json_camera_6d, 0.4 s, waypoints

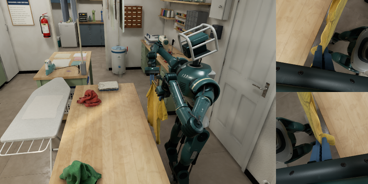R 107 -70 1450, -1 100 0, -100 -1 2, 2. L 151 44 1231, -16 59 79, 93 -18 32, 2. Base. Camera 1790, 2 -89 -46
{"right": {"position": [0.107, -0.070, 1.450], "rotation": [-0.024, 0.003, -1.000, -1.000, -0.005, 0.024], "gripper": 0.002}, "left": {"position": [0.151, 0.044, 1.231], "rotation": [-0.329, -0.788, 0.520, 0.930, -0.177, 0.321], "gripper": 0.002}, "base": [0.000, 0.000, 0.000]}

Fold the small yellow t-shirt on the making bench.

{"right": {"position": [0.106, -0.018, 1.479], "rotation": [-0.032, 0.023, -0.999, -0.999, 0.023, 0.033], "gripper": 0.000}, "left": {"position": [0.147, 0.096, 1.258], "rotation": [-0.339, -0.773, 0.536, 0.932, -0.198, 0.304], "gripper": 0.001}, "base": [0.000, 0.000, 0.000]}
